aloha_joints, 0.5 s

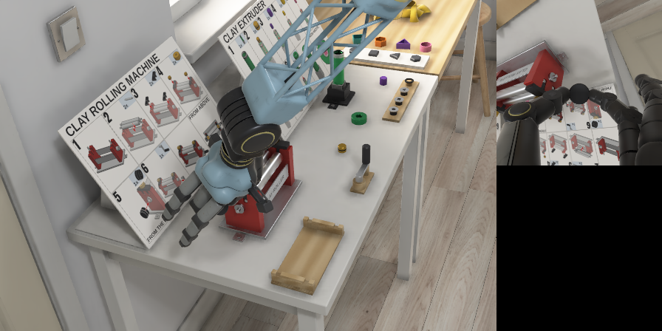R joints -22 50 -24 95 -16 24 -15, 847 -39 132, 28 -37 -88, 80 60 0, 27, tips 0 -26 175, 30 95 176, 0 24 177, -30 95 177. Torso joints 530. Base. Camera 706 915 917, 7 -80 -59, -100 -1 -9
[-0.380, 0.873, -0.412, 1.661, -0.276, 0.418, -0.260, 0.18, 0.000, -0.026, 0.175, 0.030, 0.095, 0.176, 0.000, 0.024, 0.177, -0.030, 0.095, 0.177, 0.530, 0.000, 0.000, 0.000]

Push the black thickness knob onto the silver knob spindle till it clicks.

[-0.537, 1.114, -0.566, 1.412, -0.326, 0.816, 0.359, 0.08, 0.000, -0.007, 0.168, 0.030, 0.095, 0.176, 0.000, -0.006, 0.164, -0.030, 0.095, 0.177, 0.530, 0.000, 0.000, 0.000]
